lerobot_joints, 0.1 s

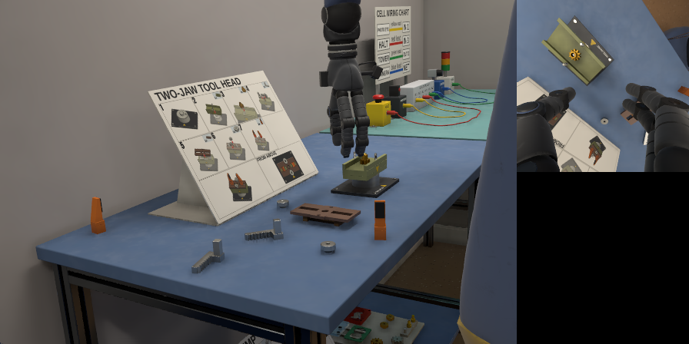R joints 122 33 -124 108 -68 20 3, 747 -192 985, 0 -1 -100, -92 39 -1, 85, tips 0 -59 177, 15 49 178, -15 47 178. Torso joints 632. Camera -172 577 1233, 83 -50 -25, -53 -85 -7
{"j1.pos": 122.1, "j2.pos": 33.2, "j3.pos": -123.7, "j4.pos": 107.9, "j5.pos": -68.2, "j6.pos": 20.0, "j7.pos": 3.4, "grip.pos": 55, "thumb_x.pos": 0.0, "thumb_y.pos": -59.2, "thumb_z.pos": 177.0, "index_x.pos": 15.2, "index_y.pos": 48.6, "index_z.pos": 178.4, "middle_x.pos": -15.2, "middle_y.pos": 47.0, "middle_z.pos": 178.3, "t1.pos": 632.2}

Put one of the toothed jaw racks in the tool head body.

{"j1.pos": 122.3, "j2.pos": 32.1, "j3.pos": -123.5, "j4.pos": 108.9, "j5.pos": -67.1, "j6.pos": 20.3, "j7.pos": -3.6, "grip.pos": 44, "thumb_x.pos": 0.0, "thumb_y.pos": -50.2, "thumb_z.pos": 177.0, "index_x.pos": 15.2, "index_y.pos": 36.6, "index_z.pos": 178.4, "middle_x.pos": -15.2, "middle_y.pos": 35.0, "middle_z.pos": 178.2, "t1.pos": 632.0}
